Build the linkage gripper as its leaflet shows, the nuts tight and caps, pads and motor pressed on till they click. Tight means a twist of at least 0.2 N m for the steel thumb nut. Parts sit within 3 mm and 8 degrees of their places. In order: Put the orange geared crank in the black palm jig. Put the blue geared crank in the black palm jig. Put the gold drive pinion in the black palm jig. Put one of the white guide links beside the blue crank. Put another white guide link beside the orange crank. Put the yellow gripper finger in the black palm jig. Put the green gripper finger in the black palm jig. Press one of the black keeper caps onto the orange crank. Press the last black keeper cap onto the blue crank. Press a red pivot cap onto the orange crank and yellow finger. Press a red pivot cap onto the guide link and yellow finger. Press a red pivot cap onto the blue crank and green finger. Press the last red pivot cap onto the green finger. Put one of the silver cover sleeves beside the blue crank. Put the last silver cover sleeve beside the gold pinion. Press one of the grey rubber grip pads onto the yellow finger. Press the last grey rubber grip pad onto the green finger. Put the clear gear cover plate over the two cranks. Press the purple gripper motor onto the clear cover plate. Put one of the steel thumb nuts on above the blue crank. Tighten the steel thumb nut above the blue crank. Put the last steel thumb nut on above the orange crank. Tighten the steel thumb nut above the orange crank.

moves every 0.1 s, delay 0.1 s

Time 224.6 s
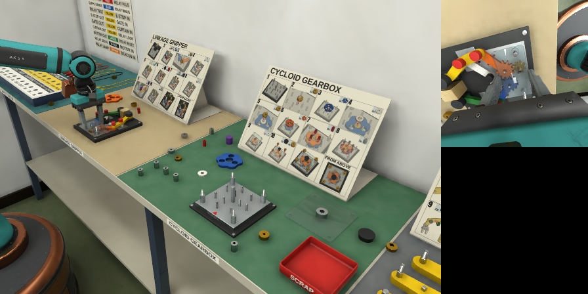C529 R375654565500600500428500431065

hold
R500498499
R499494499
R499489499
R499483499
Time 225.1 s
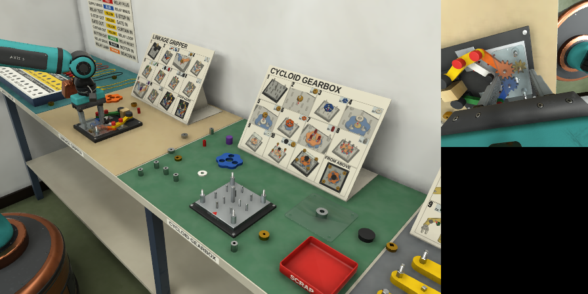C529 R375654565500600500428500431060

R501479499
R511475497
R524475495500499500500
R544480492500497500500
R561487489500496500500
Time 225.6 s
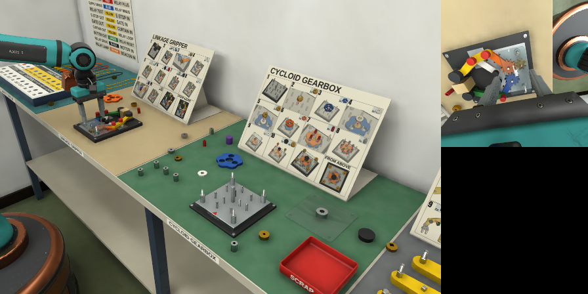C529 R379645564500600500428500430060

R573493486500496500500
R578497484500496500500
R579498484500495499500
R580499484500495499500
R580499485499495499500
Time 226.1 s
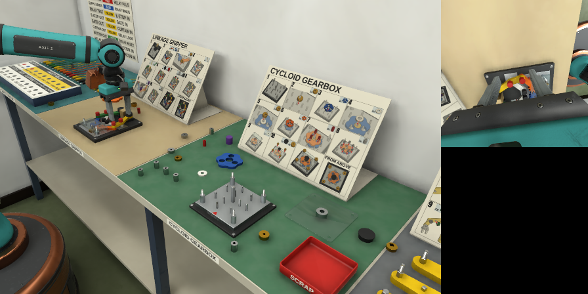C529 R410643559499600501433500426060

R580499485499495499500
R580499485499495499500
R580499485500495499500
R580499484500496499500
R580499485500496499500
